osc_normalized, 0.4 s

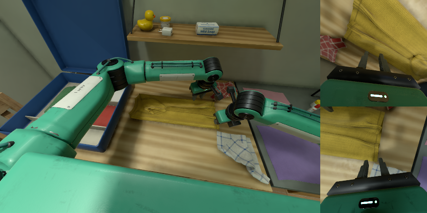R 465 -229 75, 31 -1 -95, 33 -94 11, 32. L 591 -125 88, 22 0 -98, -39 92 -9, 32. Base. Head 9 52. Camera 130 10 561, 61 10 -79, 15 -99 0

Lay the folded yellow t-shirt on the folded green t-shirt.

[0.034, 0.003, -0.098, 0.104, 0.068, -0.316, 0.43, 0.132, -0.412, -0.157, 0.068, 0.075, -0.370, 0.41, 0.000, 0.000, 0.000, 0.000, 0.000]
